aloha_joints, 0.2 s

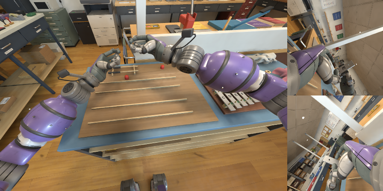R joints 88 54 -64 116 41 -9 123, 537 -6 249, 0 100 0, 100 0 0, 10, tips 18 29 107, 18 63 109, 7 45 63, -10 43 55. L joints 55 39 -36 110 146 -9 7, 535 25 218, 0 -94 34, -100 0 0, 16, tips 17 -25 107, 18 -69 108, 6 -44 74, -10 -40 66. Torso joints 398. Base. Head -8 52. Camera 172 -11 411, 61 -9 -79, -14 -99 0
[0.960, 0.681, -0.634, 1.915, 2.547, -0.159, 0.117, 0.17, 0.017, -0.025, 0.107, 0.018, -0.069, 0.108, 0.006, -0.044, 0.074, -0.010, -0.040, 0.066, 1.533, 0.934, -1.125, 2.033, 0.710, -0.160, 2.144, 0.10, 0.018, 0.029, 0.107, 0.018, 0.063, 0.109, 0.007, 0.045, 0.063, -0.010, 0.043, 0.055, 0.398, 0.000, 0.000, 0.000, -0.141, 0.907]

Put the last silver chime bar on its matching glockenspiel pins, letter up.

[0.974, 0.697, -0.660, 1.913, 2.683, -0.150, -0.008, 0.17, 0.017, -0.025, 0.107, 0.018, -0.069, 0.108, 0.006, -0.043, 0.073, -0.010, -0.040, 0.066, 1.532, 0.934, -1.126, 2.032, 0.709, -0.159, 2.143, 0.00, 0.018, 0.036, 0.103, 0.020, 0.055, 0.105, 0.007, 0.045, 0.063, -0.010, 0.044, 0.055, 0.399, 0.000, 0.000, 0.000, -0.142, 0.907]
